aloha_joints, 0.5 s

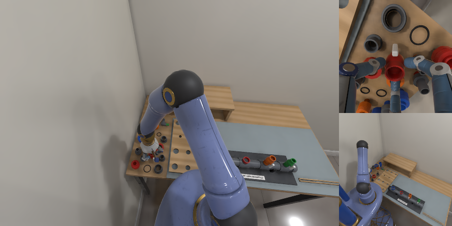R joints -33 44 16 118 -32 21 -18, 333 289 61, 1 0 -100, -4 100 0, 37, tips 0 -28 145, 23 12 145, -23 13 145. Torso joints 585. Base. Camera 15 158 843, 61 6 -79, 10 -100 0
[-0.579, 0.773, 0.276, 2.060, -0.556, 0.371, -0.306, 0.26, 0.000, -0.028, 0.145, 0.023, 0.012, 0.145, -0.023, 0.013, 0.145, 0.585, 0.000, 0.000, 0.000]

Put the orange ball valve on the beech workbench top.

[-0.527, 0.702, 0.322, 2.091, -0.531, 0.418, -0.341, 0.31, 0.000, -0.030, 0.146, 0.025, 0.015, 0.146, -0.025, 0.015, 0.147, 0.585, 0.000, 0.000, 0.000]
